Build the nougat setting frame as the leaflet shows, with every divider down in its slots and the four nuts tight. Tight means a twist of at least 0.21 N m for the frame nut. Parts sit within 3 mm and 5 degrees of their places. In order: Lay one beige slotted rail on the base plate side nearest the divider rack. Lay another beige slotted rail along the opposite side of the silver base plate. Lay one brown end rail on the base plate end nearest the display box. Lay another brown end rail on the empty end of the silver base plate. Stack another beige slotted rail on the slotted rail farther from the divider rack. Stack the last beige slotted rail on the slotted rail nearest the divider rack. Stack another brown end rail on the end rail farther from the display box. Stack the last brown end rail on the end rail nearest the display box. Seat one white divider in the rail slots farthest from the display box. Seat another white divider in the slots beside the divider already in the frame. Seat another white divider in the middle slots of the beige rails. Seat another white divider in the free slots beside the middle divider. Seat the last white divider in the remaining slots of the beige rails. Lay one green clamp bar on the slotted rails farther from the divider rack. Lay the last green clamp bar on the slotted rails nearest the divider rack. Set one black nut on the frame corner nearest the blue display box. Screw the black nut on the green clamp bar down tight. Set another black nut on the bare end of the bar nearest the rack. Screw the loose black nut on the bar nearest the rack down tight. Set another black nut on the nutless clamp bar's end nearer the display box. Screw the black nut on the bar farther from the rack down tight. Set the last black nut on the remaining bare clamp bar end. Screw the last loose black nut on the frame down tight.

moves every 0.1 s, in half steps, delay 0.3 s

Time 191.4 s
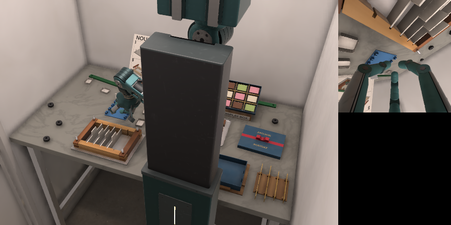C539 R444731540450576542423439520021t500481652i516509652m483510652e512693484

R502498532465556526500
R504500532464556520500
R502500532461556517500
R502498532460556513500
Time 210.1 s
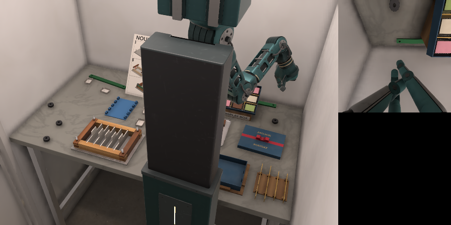C539 R629715564518588544434477572029t500535635i513507662m484509662e563682506

R500546523i502501500
R502556516
R502560508
R501558504
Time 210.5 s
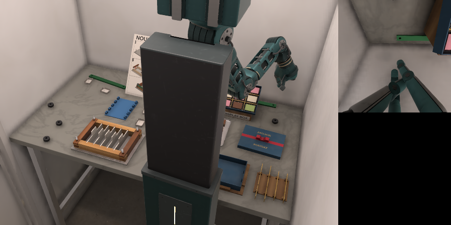C539 R629721569518588544434478572028t500535635i512507661m484509662e563680509

R501548502i505503501
R500534500
R498520501
hold
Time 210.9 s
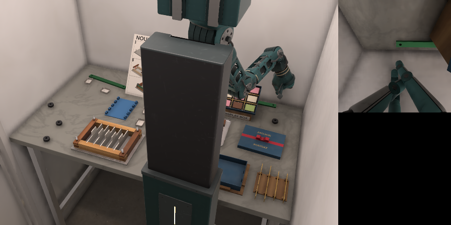C539 R630734570518588544434478572027t500535635i510506661m484509662e563680509

hold
R499500498
hold
hold
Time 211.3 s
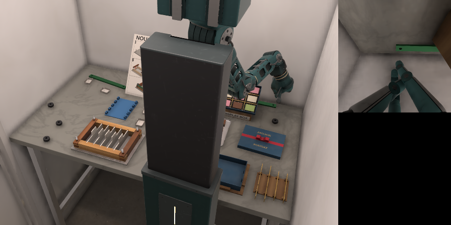C539 R629736570519588544434478572027t500535635i510506661m484509662e563680509

R498510501
R494522500
R494532500
R493538498
R496534499
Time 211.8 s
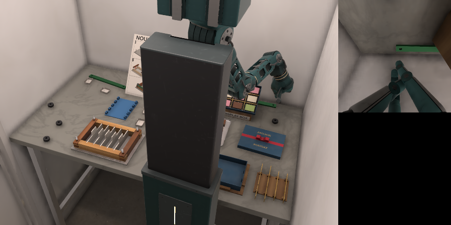C539 R629738570518588544434478572027t500535635i510506661m484509662e562681508

R498526499500502500500
R498516501
R498510501
hold
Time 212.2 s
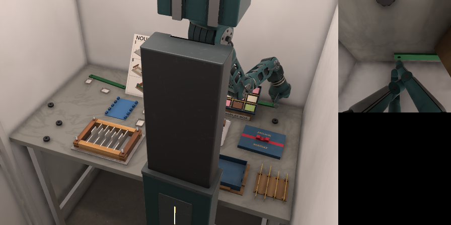C539 R628745570519588544434478572027t500535635i510506661m484509662e562681509

R500502500
hold
hold
hold
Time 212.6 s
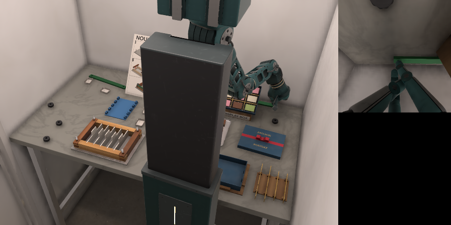C539 R628747570519588544435478572027t500535635i510506661m484509662e562681509

R500502500
hold
R500504500i504503501
R500504500i505503501
R500504500i506504501
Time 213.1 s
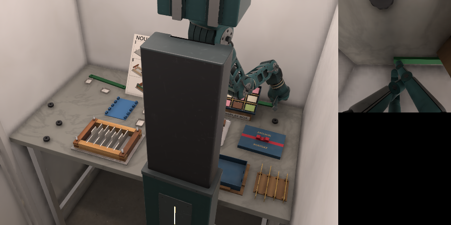C539 R628747570519588544435478572027t500535635i510506661m484509662e562681509

R500504500
R504504499i507504501
R509504495i508505501
R517506493i509505501
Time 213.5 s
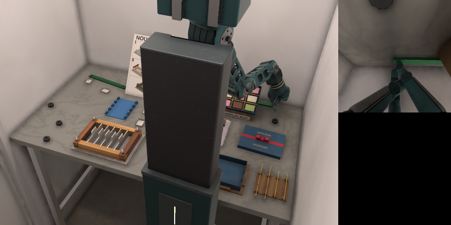C539 R628748570519588544435478572026t500535635i509505660m484509662e562680509

R521506492i509505501
R524506489i509505501
R527506487i509505500
R527506487i509506500
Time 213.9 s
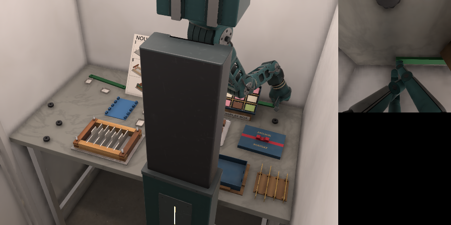C539 R630748569519587545435477572028t500535635i511507661m484509662e564679509

R527508487498500501500i510506500
R527508487i509505500
R527508487i505503500
R527508485i502501500
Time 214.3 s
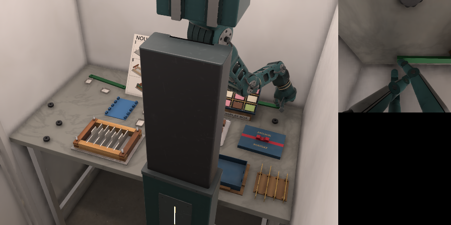C539 R636747568518587545435477572034t500535635i519511661m484509662e568677510

R525508485497500497500i499500500
R519506487497502495500i498499501
R511504489494502493500i497498501
R508504490492502492500i497498500
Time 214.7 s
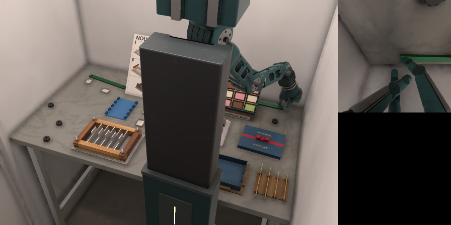C539 R641747565518587545435477572037t500535635i523513661m484509662e571675510

R506504492492502492500i497498500
R504504491493502489500i497498500
R502502491493504488500
R502502491491504490500i498499500
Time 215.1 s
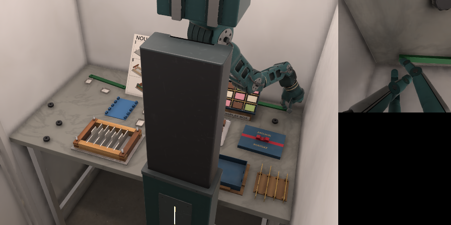C539 R643746563523588541435483574034t500535635i519511661m484509662e571675510

R502504493491502490500i501501501
R502504493493502489500i501500500
R500504492494502491500i499500500
R499504490494502493500
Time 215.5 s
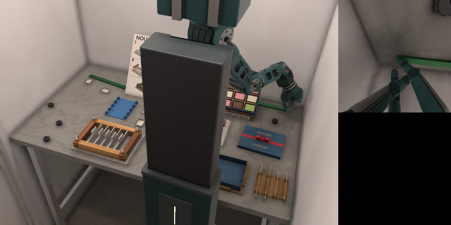C539 R644746562531588536435492576032t500535635i516509662m484509662e569676511

R503504489495502495500i499500500
R507502486497502495500i501501501
R507502481497502497500
R506502478i503502501
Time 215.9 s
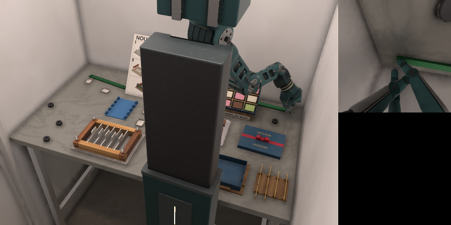C539 R644747560535588532436498577030t500535635i514508661m484509662e567677510

R504502476
R502502475
R499502473
R495502472i504502501
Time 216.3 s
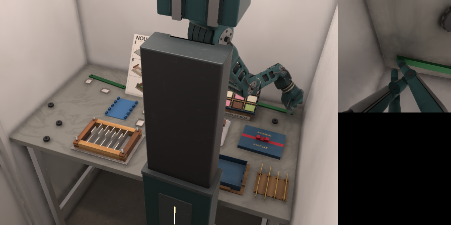C539 R645746556537588531437500578030t500535635i514508661m484509662e566679508

R491502473
R491502473
R492502471i504503501
R492502471
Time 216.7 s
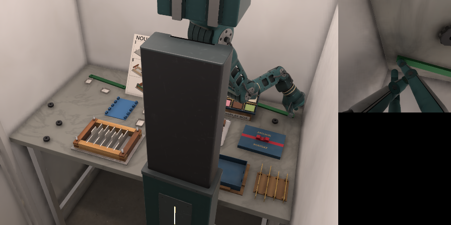C539 R644746550537588531437500578030t500535635i515508662m484509662e564683503

R491504473i505503501
R491504475
R491502473i504503500
R490502472
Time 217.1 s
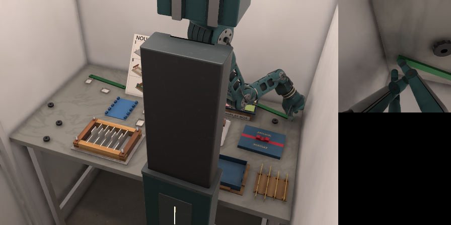C539 R642746545537588531437499578031t500535635i515509662m484509662e560686498

R493502473
R493502475i504503501
R494502477i506503502
R495502483
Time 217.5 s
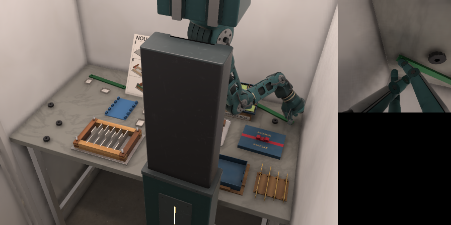C539 R641746539537588531437500578032t500535635i516509661m484509662e557688494

R496504486i504503501
Ri501501500
hold
Ri501501500
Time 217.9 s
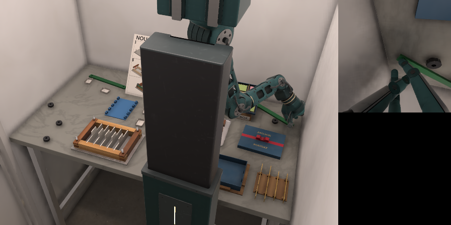C539 R640746536537588531437499578032t500535635i517510662m484509662e555690492

Ri502502501
R500498500
R500488500
R501476502i501501501
R497462503i498499500
R490456503i497498499
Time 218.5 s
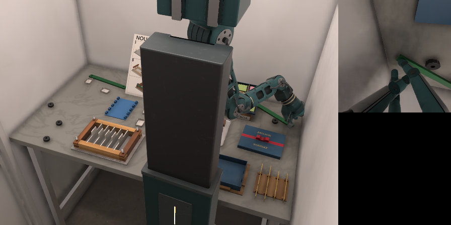C539 R639746535537588530437500578032t500535635i517510662m484509662e555690491

R474460503i498499499
R457468503i499499499
R447482504
R448492506
